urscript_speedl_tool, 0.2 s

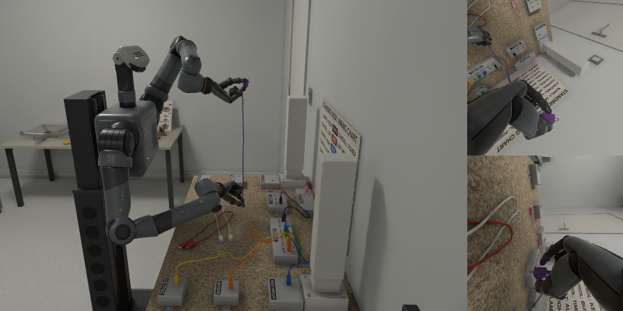R 31 714 1427, 78 62 11, 2 -20 98, 17, tips 16 23 123, 26 69 125, 6 44 75, -13 40 66. L 39 226 1461, 91 -37 16, -34 -92 -22, 3, tips 14 -33 123, 24 -58 125, 6 -45 64, -14 -43 56. Base. Camera 808, 0 34 94, 100 0 0

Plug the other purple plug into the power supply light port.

speedl(in_tool([0.000, 0.000, 0.000, 0.00, 0.00, 0.00]), a=5) # right
rq_move(211) # right
set_thumb([0.000, 0.000, 0.000]) # right
set_index([0.000, 0.000, 0.000]) # right
set_middle([0.000, 0.000, 0.000]) # right
set_ring([0.000, 0.000, 0.000]) # right
speedl(in_tool([0.000, 0.000, 0.000, 0.00, 0.00, 0.00]), a=5) # left
rq_move(255) # left
set_thumb([0.000, 0.000, 0.000]) # left
set_index([0.000, 0.000, 0.000]) # left
set_middle([0.000, 0.000, 0.000]) # left
set_ring([0.000, 0.000, 0.000]) # left
set_base([0.000, 0.000, 0.00])
